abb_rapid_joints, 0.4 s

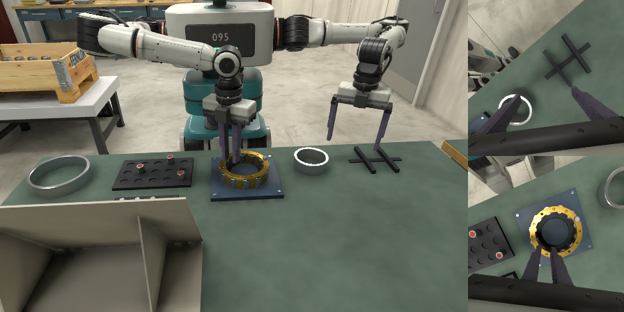R joints 103 9 -102 98 -78 78 -65, 390 21 956, 0 0 -100, 47 88 0, 22. L joints 117 91 -115 128 91 -92 9, 316 384 952, 0 0 -100, 47 88 0, 122. Torso joints 379. Base. Camera 1078 24 1405, -84 1 -55, 2 100 -2
T_ROB_R: MoveAbsJ [103.3,9.4,-102.2,98.4,-78.2,78.3,-65.5], vmax, fine, tool0;
T_ROB_R: g_MoveTo 21.6;
T_ROB_L: MoveAbsJ [116.5,91.1,-114.7,128.3,90.9,-91.5,9.1], vmax, fine, tool0;
T_ROB_L: g_MoveTo 121.7;
Set_torso [378.5];
Set_base [0.0,0.0,0.0];

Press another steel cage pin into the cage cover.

T_ROB_R: MoveAbsJ [103.0,22.7,-103.8,101.7,-79.8,79.3,-75.2], vmax, fine, tool0;
T_ROB_L: MoveAbsJ [116.6,91.0,-114.6,128.3,90.9,-91.6,9.2], vmax, fine, tool0;
Set_base [-0.1,0.0,0.0];
